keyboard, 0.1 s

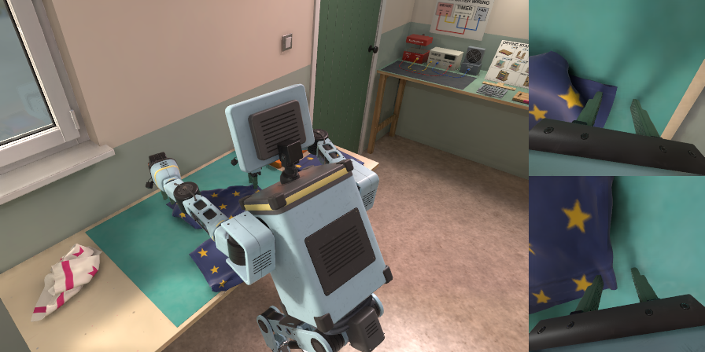R -77 1074 1435, 2 100 -6, -39 7 92, 50. L -468 1074 1322, 5 100 -4, -73 7 68, 50. Base. Camera 1091, -1 58 81, 100 2 0

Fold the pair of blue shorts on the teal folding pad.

R> f1 L> f1
